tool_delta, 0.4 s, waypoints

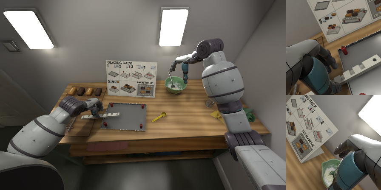R 239 445 599, 0 100 0, -43 0 90, 119, tips 21 -14 152, 30 130 154, 6 130 155. L -312 651 439, 8 100 -1, 5 -2 -100, 37, tips 21 -29 153, 34 -87 155, 9 -87 154. Base. Camera 726, 0 73 68, 100 0 0

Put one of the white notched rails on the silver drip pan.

R500500500t500500500i500500500m500500500 L498502540501499500500t500500500i500500500m500500500 B500500500
